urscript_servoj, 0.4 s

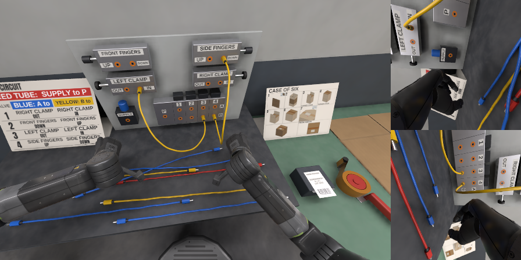R joints 12 21 -37 121 -23 -82 0, 447 -187 85, 36 -59 -73, 90 43 10, 11, tips 15 28 125, 15 65 125, 6 44 75, -10 40 66, -22 39 60. L joints 36 59 -64 130 -2 -98 43, 398 335 109, 14 67 -73, -99 9 -11, 11, tips 15 -28 124, 15 -65 125, 7 -44 75, -10 -41 66, -22 -39 59. Torso joints 379. Base. Head 0 48. Camera 70 1 620, 67 0 -74, 0 -100 0
servoj([0.2126, 0.3657, -0.6425, 2.1137, -0.3967, -1.4357, 0.0064]) # right
rq_move(225) # right
set_thumb([0.015, 0.028, 0.125]) # right
set_index([0.015, 0.065, 0.125]) # right
set_middle([0.006, 0.044, 0.075]) # right
set_ring([-0.010, 0.040, 0.066]) # right
set_little([-0.022, 0.039, 0.060]) # right
servoj([0.6198, 1.0221, -1.1144, 2.2741, -0.0436, -1.7059, 0.7527]) # left
rq_move(226) # left
set_thumb([0.015, -0.028, 0.124]) # left
set_index([0.015, -0.065, 0.125]) # left
set_middle([0.007, -0.044, 0.075]) # left
set_ring([-0.010, -0.041, 0.066]) # left
set_little([-0.022, -0.039, 0.059]) # left
set_torso([0.379])
set_base([0.000, 0.000, 0.0000])
set_head([0.0001, 0.8377])

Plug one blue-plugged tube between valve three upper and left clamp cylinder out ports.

servoj([0.2923, 0.2371, -0.7219, 1.9900, -0.5716, -1.6293, 0.0851]) # right
set_index([0.016, 0.065, 0.125]) # right
set_middle([0.006, 0.044, 0.074]) # right
servoj([0.5840, 1.0401, -1.1045, 2.1588, -0.0271, -1.7073, 0.7852]) # left
set_thumb([0.015, -0.028, 0.125]) # left
set_index([0.015, -0.065, 0.126]) # left
set_middle([0.006, -0.044, 0.074]) # left
set_little([-0.021, -0.039, 0.060]) # left
